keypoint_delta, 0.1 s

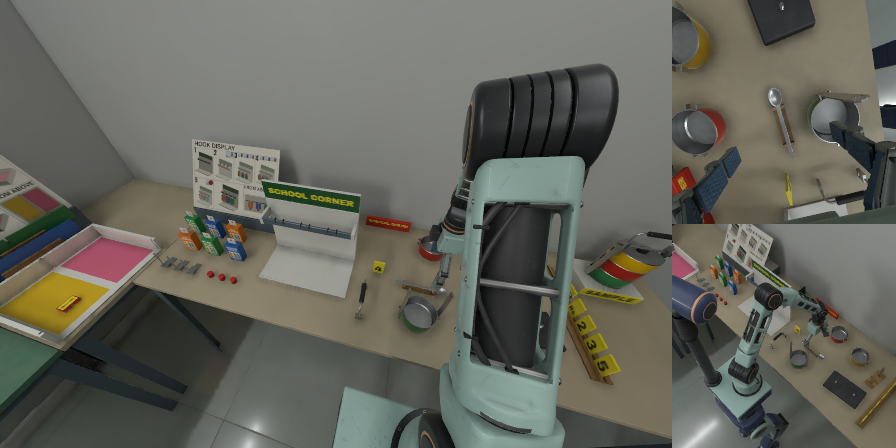R 317 595 427, 0 100 -1, -27 -1 -96, 132. Base. Camera 740, 0 69 73, 100 0 0

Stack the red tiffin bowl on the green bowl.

R523494547509500498492501503 B500500500
